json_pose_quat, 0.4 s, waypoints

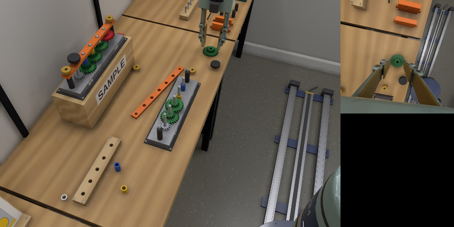R 587 -572 57, 1 0 -100, -100 -7 -1, 52. Camera 379 448 878, 22 -58 -78, -94 -35 0
{"arm": {"position": [0.587, -0.572, 0.057], "rotation": [0.002, -0.730, 0.684, -0.002], "gripper": 0.052}}

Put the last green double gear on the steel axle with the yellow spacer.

{"arm": {"position": [0.586, -0.571, 0.037], "rotation": [0.001, -0.730, 0.684, -0.002]}}
